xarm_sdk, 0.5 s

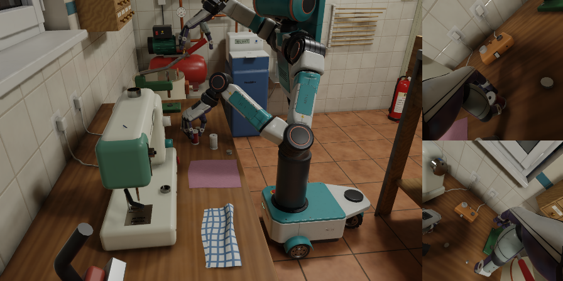R 471 90 322, 0 0 -100, 100 0 0, 93, tips 15 -10 122, 21 103 119, 4 105 123, -13 105 119, -28 101 98. L 502 270 40, 0 0 -100, -100 -5 0, 22, tips 15 -26 123, 21 -62 123, 4 -63 124, -12 -56 120, -27 -58 108. Camera 518 1349 574, -7 -88 -46, -100 9 -3
right.set_servo_cartesian([471.2, 90.1, 322.0, -179.9, 0.0, 90.0])
right.set_gripper_position(850)
right.move_thumb(14.8, -9.7, 122.0)
right.move_index(21.3, 103.4, 119.1)
right.move_middle(3.9, 105.1, 122.9)
right.move_ring(-12.6, 105.4, 119.5)
right.move_little(-28.4, 101.5, 98.4)
left.set_servo_cartesian([501.8, 269.7, 40.2, 179.9, 0.2, -87.0])
left.set_gripper_position(198)
left.move_thumb(15.1, -25.8, 122.6)
left.move_index(21.2, -61.8, 122.6)
left.move_middle(4.1, -63.2, 123.7)
left.move_ring(-12.5, -56.0, 119.8)
left.move_little(-27.3, -57.9, 107.6)

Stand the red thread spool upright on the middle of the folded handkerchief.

right.set_servo_cartesian([471.9, 90.0, 321.8, -179.9, 0.0, 90.0])
left.set_servo_cartesian([499.9, 317.8, 107.0, 179.9, 0.2, -85.6])
left.set_gripper_position(64)
left.move_thumb(15.3, -38.4, 119.3)
left.move_index(20.7, -55.5, 121.7)
left.move_middle(4.6, -56.6, 121.6)
left.move_ring(-12.5, -56.8, 119.8)
left.move_little(-28.0, -58.6, 107.8)
